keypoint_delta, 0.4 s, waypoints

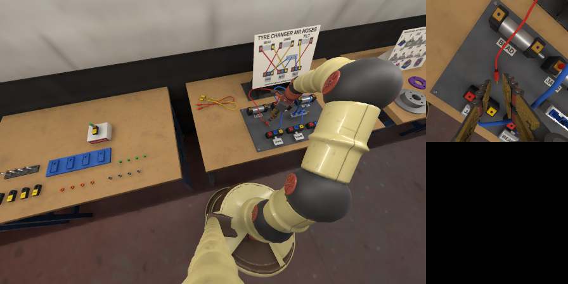R 379 761 526, -7 100 6, 59 0 81, 25. Base. Camera 865, 0 91 42, 100 0 0

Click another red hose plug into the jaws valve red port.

R488539507 B500500500
